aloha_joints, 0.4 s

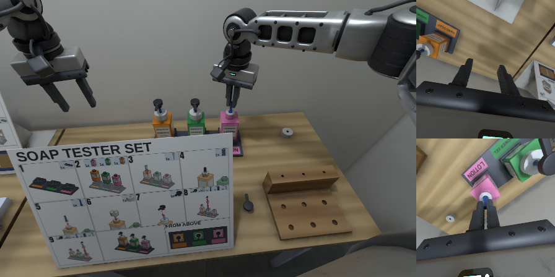R joints 92 38 -99 76 -87 82 79, 534 -229 180, 0 0 -100, 65 76 0, 7. L joints 96 27 -93 67 -85 92 39, 556 168 252, 0 0 -100, 2 100 0, 50. Torso joints 489. Base. Head -17 49. Camera 115 -23 539, 63 -20 -75, -30 -96 0
[1.673, 0.470, -1.618, 1.174, -1.487, 1.604, 0.687, 0.46, 1.597, 0.661, -1.729, 1.333, -1.519, 1.436, 1.379, 0.06, 0.489, 0.000, 0.000, 0.000, -0.301, 0.850]

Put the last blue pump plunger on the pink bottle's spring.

[1.673, 0.469, -1.618, 1.173, -1.487, 1.604, 0.687, 0.46, 1.587, 0.659, -1.732, 1.331, -1.525, 1.425, 1.379, 0.00, 0.489, 0.000, 0.000, 0.000, -0.300, 0.850]
